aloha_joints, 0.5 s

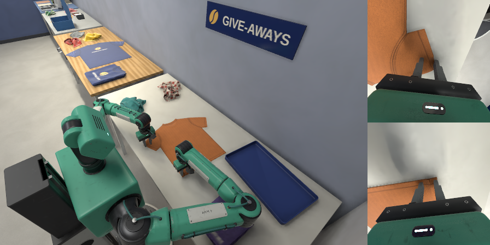R joints 83 29 -90 122 -97 90 9, 430 -56 14, 1 0 -100, -99 10 -1, 27. L joints 58 63 -63 140 79 -99 -23, 371 256 14, 0 0 -100, -99 10 0, 27. Torso joints 505. Base. Camera 71 -511 950, 45 57 -69, 79 -62 0
[1.019, 1.104, -1.108, 2.443, 1.385, -1.729, -0.407, 0.25, 1.456, 0.511, -1.572, 2.137, -1.697, 1.574, 0.161, 0.24, 0.505, 0.000, 0.000, 0.000]

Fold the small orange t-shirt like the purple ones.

[1.022, 1.090, -1.109, 2.421, 1.385, -1.733, -0.417, 0.10, 1.452, 0.509, -1.575, 2.121, -1.697, 1.571, 0.146, 0.09, 0.504, 0.000, 0.000, 0.000]
